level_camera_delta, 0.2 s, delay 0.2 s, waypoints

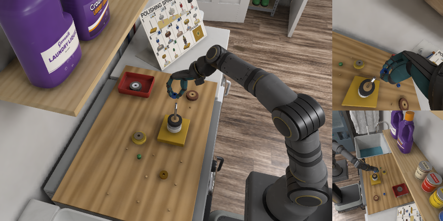R 50 685 655, -17 96 -23, -82 -1 57, 15, tips 13 27 104, 20 54 105, 5 55 105. Base. Camera 902, 2 76 64, 100 -3 0

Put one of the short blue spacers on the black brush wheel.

R505501480500499499486t500509497i499496499m500495498 B500500500
